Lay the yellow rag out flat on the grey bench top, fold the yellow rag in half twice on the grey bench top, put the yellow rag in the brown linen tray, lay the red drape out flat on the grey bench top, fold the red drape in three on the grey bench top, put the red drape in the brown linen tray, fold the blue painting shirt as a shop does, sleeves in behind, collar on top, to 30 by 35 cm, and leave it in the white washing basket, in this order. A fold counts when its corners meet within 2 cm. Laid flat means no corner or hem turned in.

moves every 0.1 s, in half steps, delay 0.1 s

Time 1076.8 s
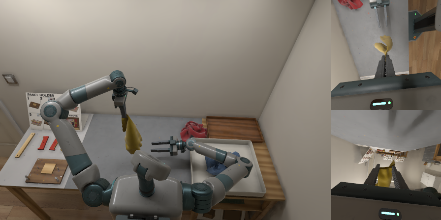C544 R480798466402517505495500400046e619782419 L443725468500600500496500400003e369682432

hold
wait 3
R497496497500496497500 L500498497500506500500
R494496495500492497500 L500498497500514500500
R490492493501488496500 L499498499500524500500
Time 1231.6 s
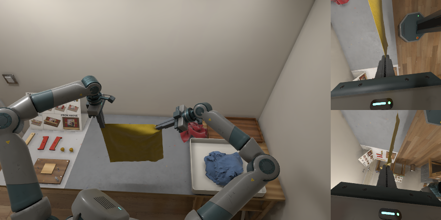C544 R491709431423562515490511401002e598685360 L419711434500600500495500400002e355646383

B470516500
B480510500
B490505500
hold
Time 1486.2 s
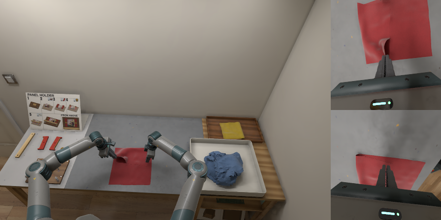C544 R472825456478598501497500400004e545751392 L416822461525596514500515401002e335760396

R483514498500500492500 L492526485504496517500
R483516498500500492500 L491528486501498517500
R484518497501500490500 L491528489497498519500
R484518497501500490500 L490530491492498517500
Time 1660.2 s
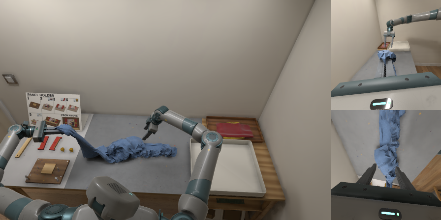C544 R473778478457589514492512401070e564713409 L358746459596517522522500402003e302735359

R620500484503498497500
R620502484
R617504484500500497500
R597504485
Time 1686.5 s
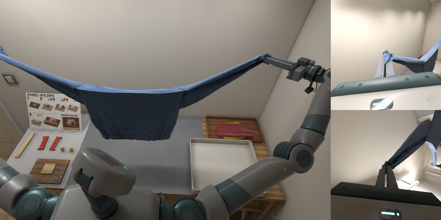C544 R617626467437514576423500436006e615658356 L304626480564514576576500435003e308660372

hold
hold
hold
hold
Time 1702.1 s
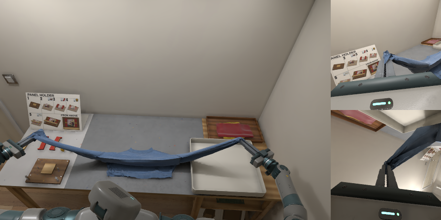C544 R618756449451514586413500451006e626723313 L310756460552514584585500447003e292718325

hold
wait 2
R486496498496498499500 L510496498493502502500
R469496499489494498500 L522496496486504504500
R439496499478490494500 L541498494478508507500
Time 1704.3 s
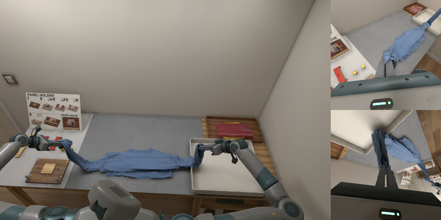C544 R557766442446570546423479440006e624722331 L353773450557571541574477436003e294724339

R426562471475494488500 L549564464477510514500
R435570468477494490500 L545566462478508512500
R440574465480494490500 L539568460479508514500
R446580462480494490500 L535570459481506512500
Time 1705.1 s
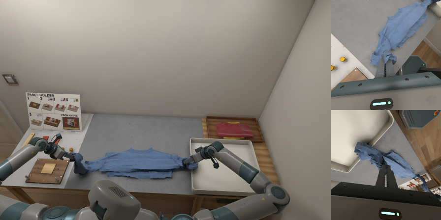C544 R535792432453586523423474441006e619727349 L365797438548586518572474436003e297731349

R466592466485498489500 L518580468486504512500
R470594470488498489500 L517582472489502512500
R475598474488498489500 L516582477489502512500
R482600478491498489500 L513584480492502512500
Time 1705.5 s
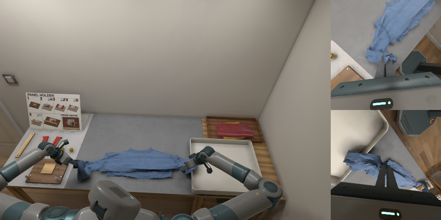C544 R531806427458589516423474442006e617730354 L368809434543590512573474436003e298734352

R486598482491498489500 L512578484492500512500
R492580488495500490500 L509566487495500509500
R495558493497500492500 L507546490496500507500
R498532496 L503526494
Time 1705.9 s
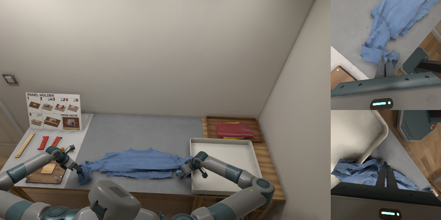C544 R528822425463592511422476443006e613737361 L370822432537592508574476437003e301740356

R500514497
hold
hold
hold
hold
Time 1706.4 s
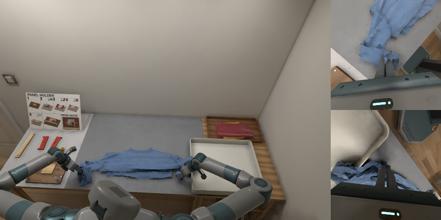C544 R528824425465593511421477443006e612738362 L370824432536593508574476437003e301741356

hold
hold
R499498499 L501498499
hold
hold
L500498500
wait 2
R500486500499500501540 L503486497500500500540e500490506
R500470503499500501540 L506470497500500500540
R500446506500502500528e502474504 L507446498503500500534
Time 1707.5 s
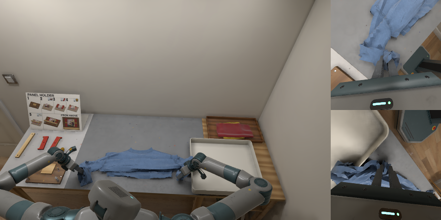C544 R528822425464593511421476443047e612737362 L370823432536593508574476437043e301740357

R499428510500502500500 L508426500
R498418514500504500500 L510414504503498500500
R498416517500506500500 L512410511500494500500
R498414523499508501500 L512410522499492499500
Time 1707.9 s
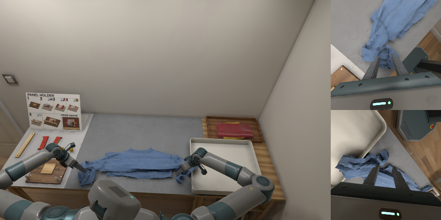C544 R528812427464593511421476444048e613733362 L371812432536593509574477437048e300737356

R499412528499508501500 L517410532499492499500
R498420538499510501500e488466525 L526416543499490499500
R495430550500510500500 L536426549497490500500
R492444563499512501500 L545442557497488500500
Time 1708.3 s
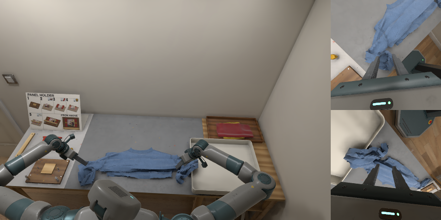C544 R527797434464593513418476449048e612727365 L375797439536593510578476442048e302734362

R488456573499510501500 L550456564497488500500
R488466581499510501500 L553468570499488499500
R490474583500510500500 L555474574500490500500
R488480581500510500500 L553482575500490500500
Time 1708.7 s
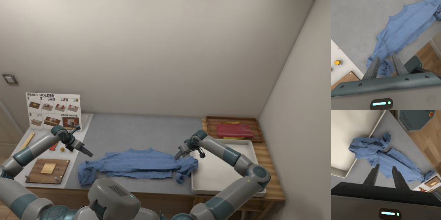C544 R526792445465593514415474453048e608725371 L382791448536593511581475447048e307735371

R488484578500510500500 L550488575500490500500
R489488566500508500500 L541492562500492500500
R492494550500506500500e469494540 L530494544
R494496530 L517496523e520504529
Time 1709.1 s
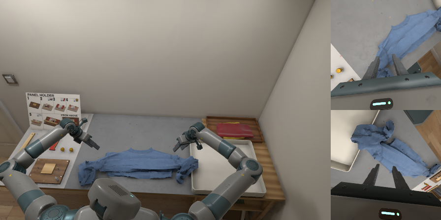C544 R524790457465593515413474458048e602725380 L390790460535593512583474451048e315737383

hold
hold
hold
L501498499500498500500
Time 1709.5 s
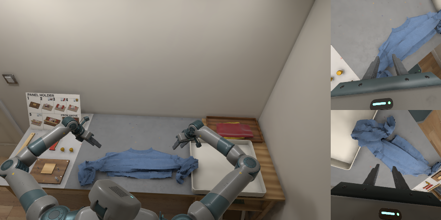C544 R523789460465593515413474459048e600724382 L391789462535593512584475452048e317737386

hold
hold
hold
R486504504499504499500 L514502502500498500500
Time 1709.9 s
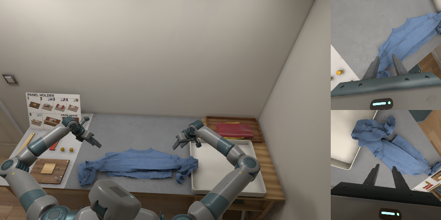C544 R523790460465593515413474459048e600724382 L392789462535593513584475452048e317737386

R472510513497508500500 L530508508497494500500
R447522525496514499500 L555522523494488500500
R432534536493518499500 L572534533493482502500
R420546541491520498500 L587546535492478500500
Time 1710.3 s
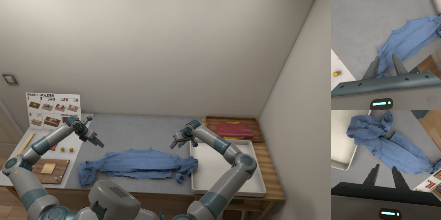C544 R518792463466593515411474464048e597724386 L397791465534593512586474456048e320738389

R420554541490522499500 L591552534490478502500
R421558536490522499500 L589558530490478502500
R425562532490524499500 L585560528492478503500
R428568532490524496500 L583568527492478503500
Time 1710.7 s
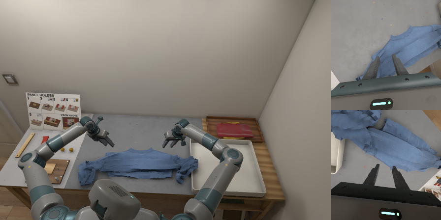C544 R504802470469594513406472478048e582729398 L413802471532594510591473470048e334744401

R432574533490522496500 L582574529490478502500
R436578531490522496500 L576582526489478503500
R440584527489522498500 L570586521489478503500
R443590524489520498500 L565588518489480503500
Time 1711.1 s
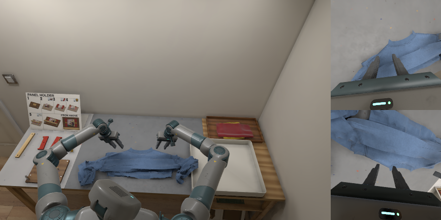C544 R495813475472595510404473490048e571734404 L424813475529595508594472482048e344749406

R447592520489518498500 L559586516489480503500
R460578515491514498500 L547574510492484503500
R473558508494510497500 L534556507494490503500
R487532502 L521530503497494503500
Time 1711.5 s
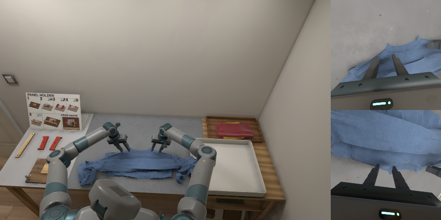C544 R486827479474596506404474501048e558742409 L433827478527596505596473494048e357755411

R494514497
L504502498
hold
hold
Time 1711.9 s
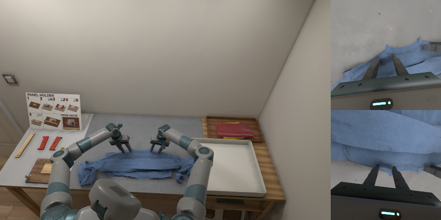C544 R485831479475597506403474503048e555744410 L435830478526597504597474496048e361757412

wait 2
R500498497 L501500499
R500500497
R499502499 L501502499
L503502497
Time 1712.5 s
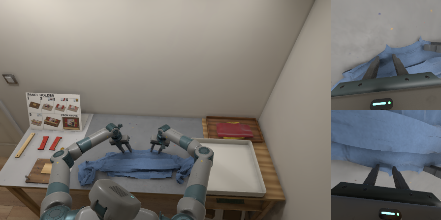C544 R485831479475597506403474503048e555745410 L435830478526597504597474496048e361757412

R499502499 L503504497
R500502497
R500504497
hold
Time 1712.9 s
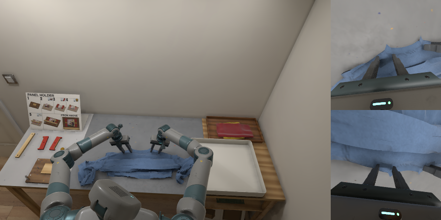C544 R485831479475597506403475503048e554745410 L435831478526597504597474495048e361758412

hold
R500502497 L501502501497500500500
L505506507492502500500
L506508508490502499500
L505506507
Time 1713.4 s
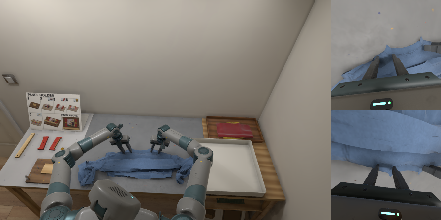C544 R485831479475597506403475503048e554745410 L436831479526597501597474496048e364757413

L501502501496500499500
hold
hold
hold
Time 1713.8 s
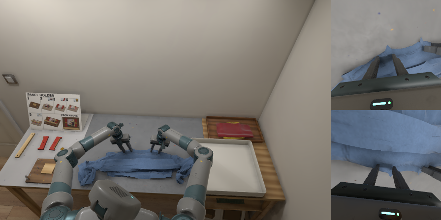C544 R485831479475597506403475503048e554745410 L436831480526597499596474496047e366757414

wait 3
R500500503 L500502503
R500502508 L500502508
R501502520 L501502520503500500500
R502500534 L502500534506500500500
R504500544501500501500 L502500545508500500500
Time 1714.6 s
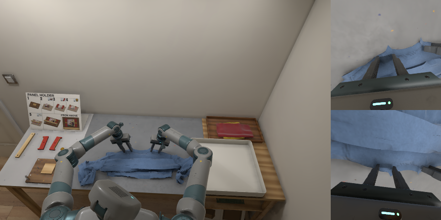C544 R485831481475597506403474503048e551745411 L436831482526597499597474496047e368757415

R504500549503502500500 L500500551511500499500
R504500549504502501500 L501500552511498499500
R504500552506500500500 L501498552514498499500
R504498552508500500500 L500498554515498498500
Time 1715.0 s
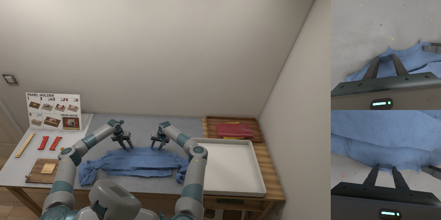C544 R486831489474596507403474504048e544746413 L436831490526596504596474495047e372756416

R505496554514502499500 L500496557517498499500
R504496552520502499500 L500494557520498499500
R505494554524504500500 L500492557524498500500
R504492547524504500500 L500492551523496499500
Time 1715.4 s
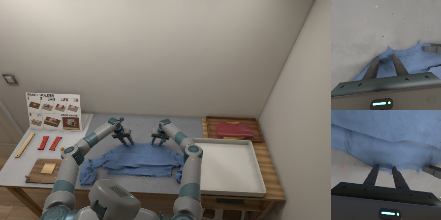C544 R487831497475596512403474503048e541746414 L436831498526596511596474494048e375755417

R503492535520502499500 L500490538520498499500
R502494521514502499500 L500492524
R502494510
hold
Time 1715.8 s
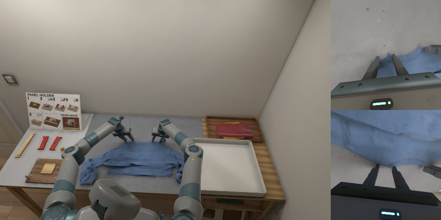C544 R487830504476594523403474501048e541746414 L436830505527594522596474493048e375755417

L500496500503498500500
hold
L500498497
hold
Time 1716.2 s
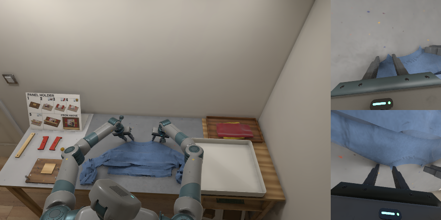C544 R487830504476594525403474502048e542746414 L436830506526594523596475493048e374755417

L500498494
R502494491497498500500 L494496489497502500500
R505492486493498499500 L489494479492502500500
R512490475486496501500 L480492466484502499500
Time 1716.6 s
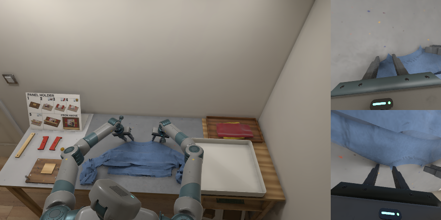C544 R487830504475594523403474501048e542745414 L435830505526594522596474493048e374755417

R517492467480496501500 L475492453479504500500
R521500462477496501500 L473498446473504500500
R521506462479496500500 L476506443472504501500
R517510467482498499500 L481510453475504501500
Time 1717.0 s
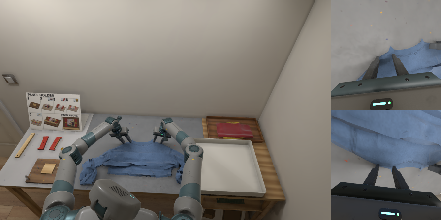C544 R490830499475596512403474502048e541745414 L431830497527596509596474494048e372754417

R510508474487498499500 L487512464482502502500
L493506478489502501500
L498502487
hold
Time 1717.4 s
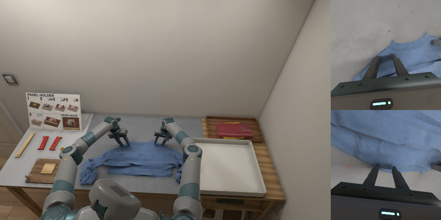C544 R492831496475597507403475503048e540746414 L429831493526596501596474495048e373754417

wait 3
R501498496
R501500496
L503500497
R500502497
R500504497 L503502497
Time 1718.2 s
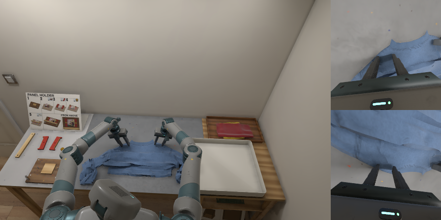C544 R492831496475597507403475503048e539746414 L430831493526596500596474495048e373754417

hold
R500502497
hold
hold
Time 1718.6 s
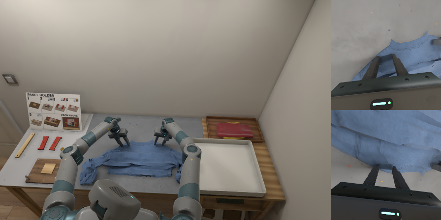C544 R492831496475597506403475503048e539746414 L430831493526597500596474495048e373754417

hold
hold
B503500500
B512500500
R500502497 L500502500 B523500500
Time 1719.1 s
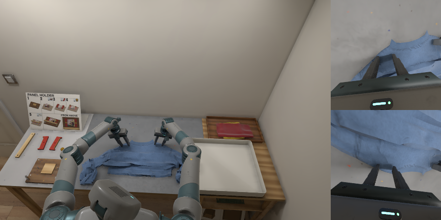C544 R492831497475597507403475503048e538746416 L430831494526597501596474495048e374755419

B532500500
B536500500
B535500500
B527500501
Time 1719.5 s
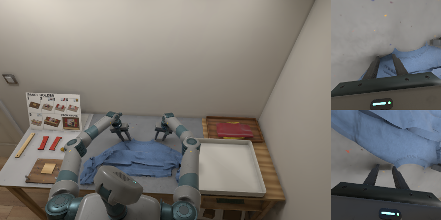C544 R492832510475597506403475503048e539746427 L431831508526597500596474496047e375754430

B516500501
hold
hold
hold
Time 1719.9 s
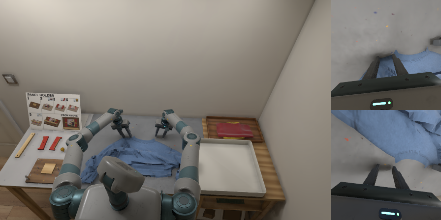C544 R493832516475597506403475503048e540746434 L431831513526597500596474496047e374754437

hold
hold
hold
R504490490499504499500 L496490496499496501500
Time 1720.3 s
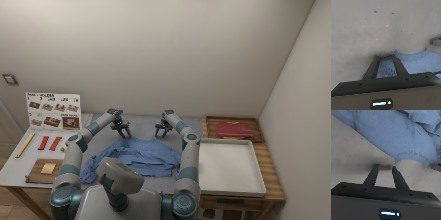C544 R492832516475597506403475503048e540746434 L431831513526597500596474496047e374754437

R509482481497506497500 L493482493499490504500
R521466468494514492500 L481468488496482507500
R528456458492518490500 L474460481496474510500
R533462449492524488500 L468464476495468512500
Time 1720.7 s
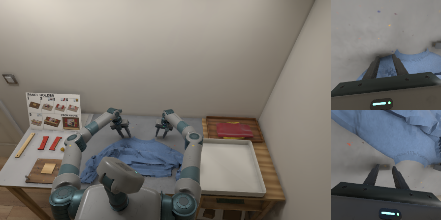C544 R494829514478597505403477508048e544745434 L429829512524597500597476502048e373753437

R531476445491526486500 L466476475494464513500
R530486446491526486500 L468488473492464515500
R532492450491526486500 L465494473492462515500
R532494453492526488500 L465494473495462514500
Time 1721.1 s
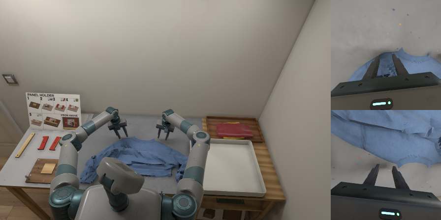C544 R499825505486599504404485522048e553739432 L423825509516599501596484522048e367751436

R530494452492526488500 L460494472495462514500
R529496450494526489500 L460494472495462514500
R526496451494526489500 L460494472496462513500
R527498452495526487500 L460496472496462513500
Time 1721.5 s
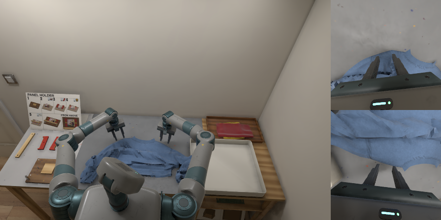C544 R504824498493600502407493537048e559737431 L417825505508600501590492543048e362750435

R526498456497526489500 L462496471496464513500
R521498465498522490500 L469496475496470510500
R516498474498516493500 L476496478498478509500
L487496488
